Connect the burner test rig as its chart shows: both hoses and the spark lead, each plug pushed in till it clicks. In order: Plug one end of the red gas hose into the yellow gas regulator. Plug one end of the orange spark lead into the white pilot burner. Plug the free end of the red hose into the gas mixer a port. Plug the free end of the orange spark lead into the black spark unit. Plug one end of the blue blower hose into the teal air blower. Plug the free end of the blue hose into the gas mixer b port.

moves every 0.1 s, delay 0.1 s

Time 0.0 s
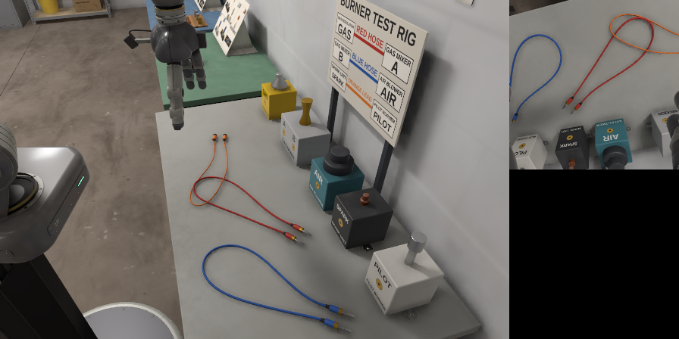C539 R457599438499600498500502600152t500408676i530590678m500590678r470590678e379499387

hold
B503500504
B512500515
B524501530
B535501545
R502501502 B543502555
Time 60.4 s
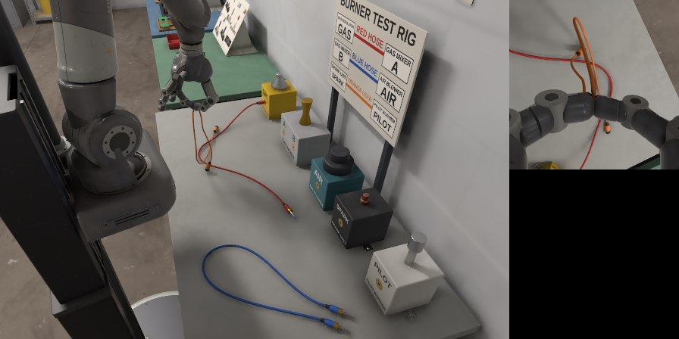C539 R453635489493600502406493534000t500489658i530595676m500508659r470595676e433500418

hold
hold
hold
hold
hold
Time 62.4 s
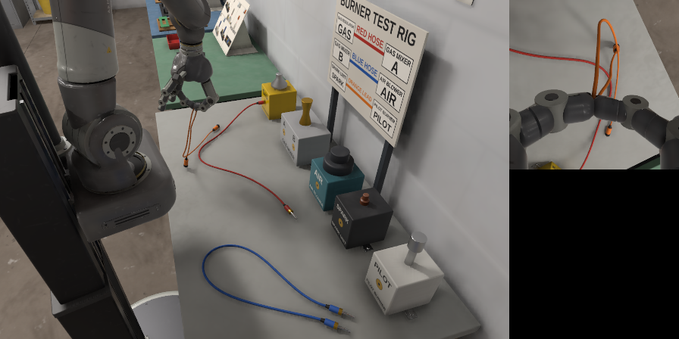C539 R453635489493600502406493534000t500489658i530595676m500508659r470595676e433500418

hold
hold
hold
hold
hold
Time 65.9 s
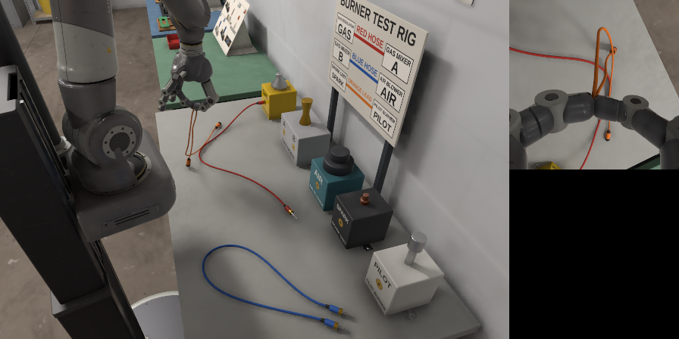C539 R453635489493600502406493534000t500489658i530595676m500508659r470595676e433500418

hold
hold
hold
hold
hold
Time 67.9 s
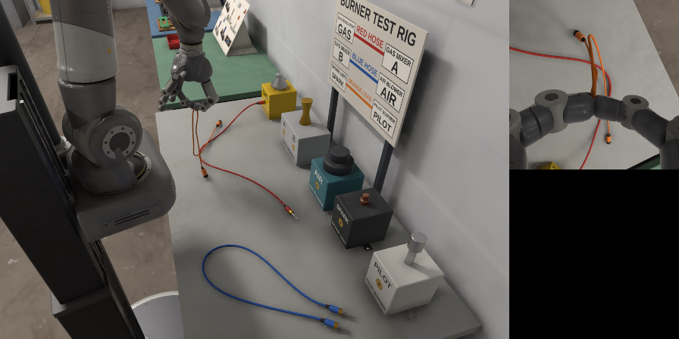C539 R453635489493600502406493534000t500489658i530595676m500508659r470595676e433500418

hold
hold
hold
hold
hold
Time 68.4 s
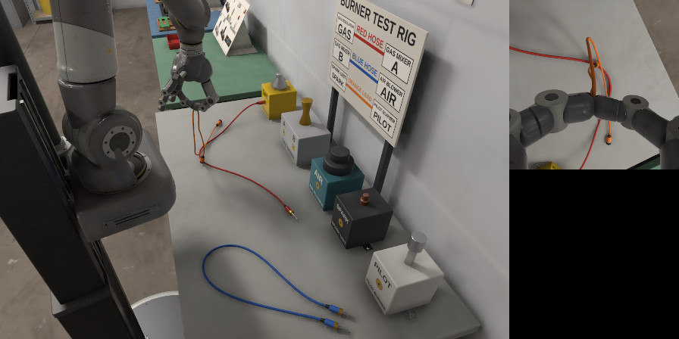C539 R453635489493600502406493534000t500489658i530595676m500508659r470595676e433500418

hold
hold
hold
hold
hold
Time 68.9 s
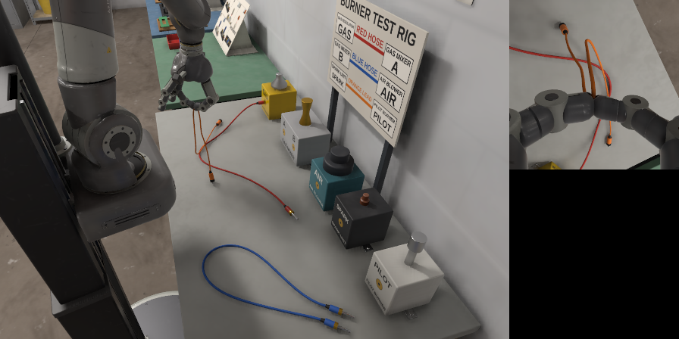C539 R453635489493600502406493534000t500489658i530595676m500508659r470595676e433500418

hold
hold
hold
hold
hold
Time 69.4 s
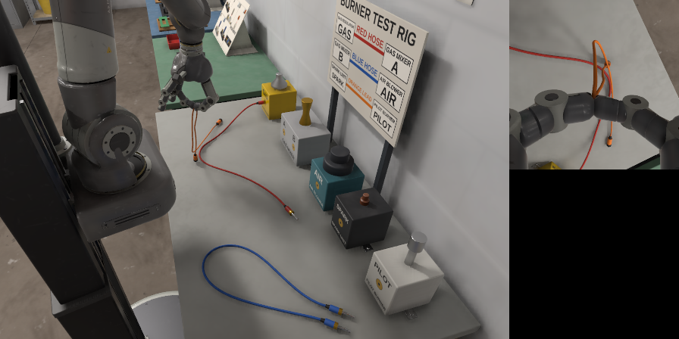C539 R453635489493600502406493534000t500489658i530595676m500508659r470595676e433500418

hold
hold
hold
hold
hold
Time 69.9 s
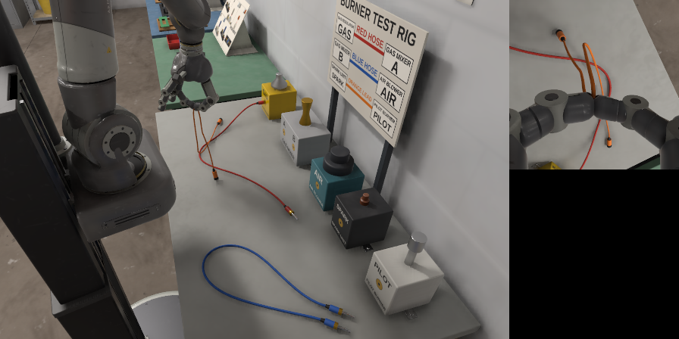C539 R453635489493600502406493534000t500489658i530595676m500508659r470595676e433500418

hold
hold
hold
hold
hold
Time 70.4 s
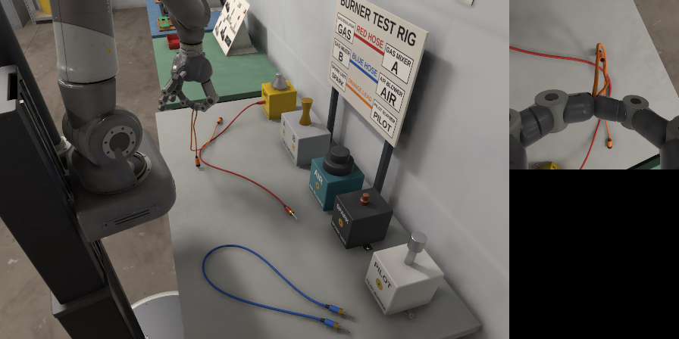C539 R453635489493600502406493534000t500489658i530595676m500508659r470595676e433500418

hold
hold
hold
hold
hold
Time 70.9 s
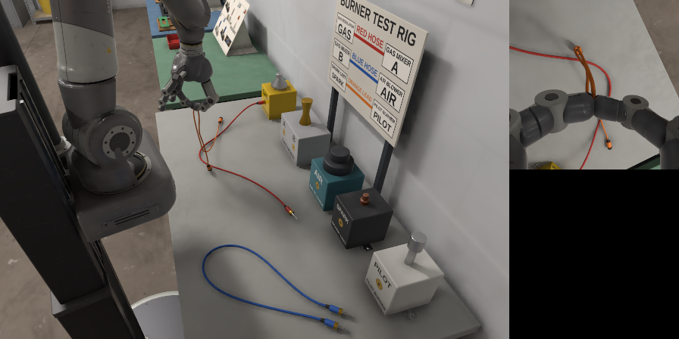C539 R453635489493600502406493534000t500489658i530595676m500508659r470595676e433500418

hold
hold
hold
hold
hold
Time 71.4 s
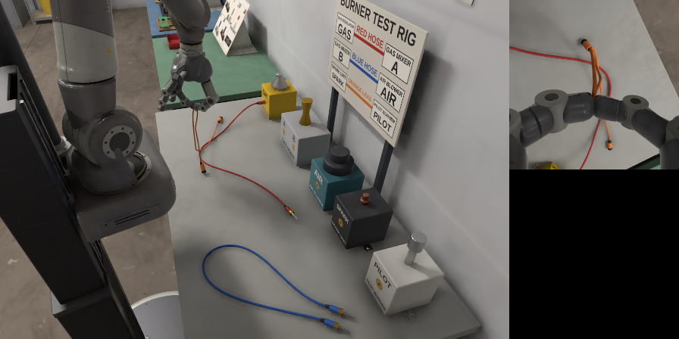C539 R453635489493600502406493534000t500489658i530595676m500508659r470595676e433500418

hold
hold
hold
hold
hold
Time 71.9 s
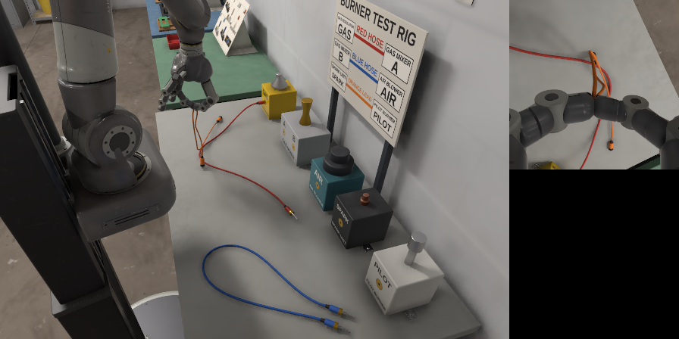C539 R453635489493600502406493534000t500489658i530595676m500508659r470595676e433500418

hold
hold
hold
hold
hold
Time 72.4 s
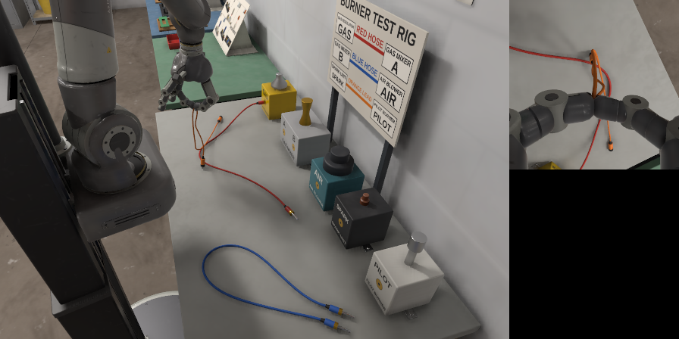C539 R453635489493600502406493534000t500489658i530595676m500508659r470595676e433500418

hold
hold
hold
hold
hold
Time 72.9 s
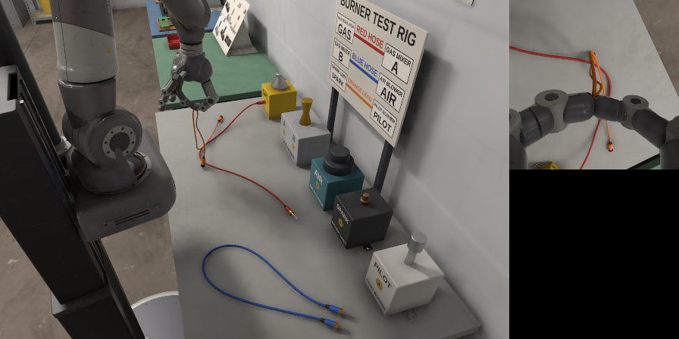C539 R453635489493600502406493534000t500489658i530595676m500508659r470595676e433500418

hold
hold
hold
hold
hold
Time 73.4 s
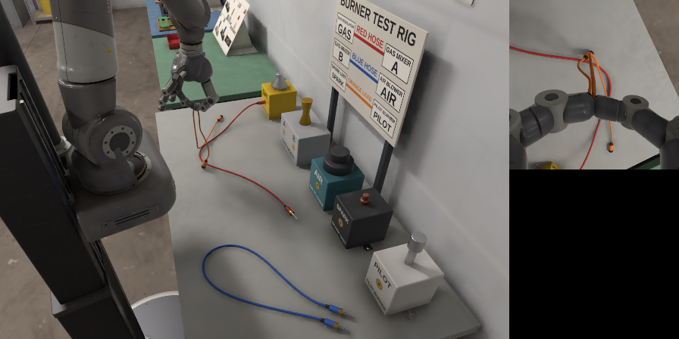C539 R453635489493600502406493534000t500489658i530595676m500508659r470595676e433500418

hold
hold
hold
hold
hold
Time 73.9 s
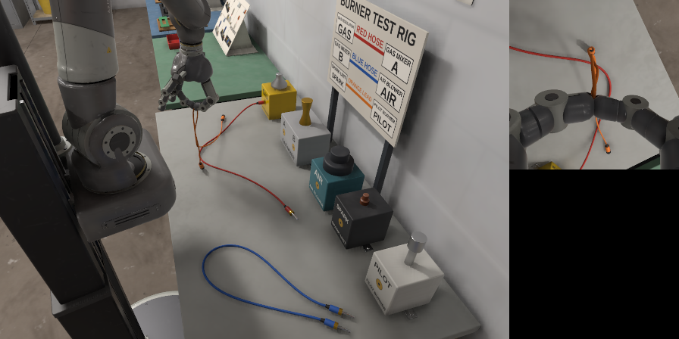C539 R453635489493600502406493534000t500489658i530595676m500508659r470595676e433500418

hold
hold
hold
hold
hold
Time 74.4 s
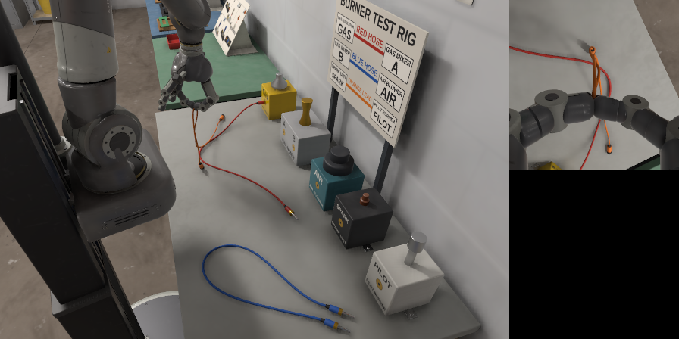C539 R453635489493600502406493534000t500489658i530595676m500508659r470595676e433500418

hold
hold
hold
hold
hold
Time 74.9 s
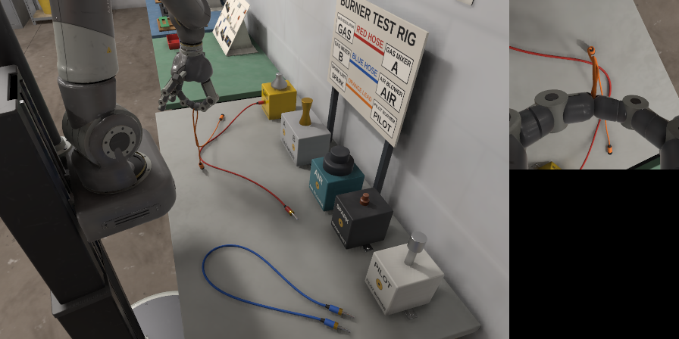C539 R453635489493600502406493534000t500489658i530595676m500508659r470595676e433500418

hold
hold
hold
hold
hold
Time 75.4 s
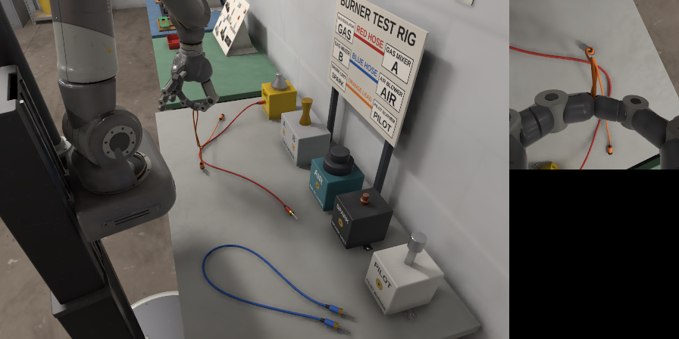C539 R453635489493600502406493534000t500489658i530595676m500508659r470595676e433500418

hold
hold
hold
hold
hold
